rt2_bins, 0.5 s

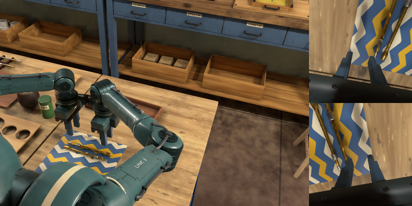R 508 -41 44, 0 0 -100, 100 0 0, 31. L 509 92 46, 0 0 -100, -100 0 0, 35. Base. Camera -148 -415 816, 74 23 -63, 33 -94 4

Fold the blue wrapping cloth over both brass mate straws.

0 132 122 115 129 128 128 176 130 120 114 128 129 128 167 128 128 128
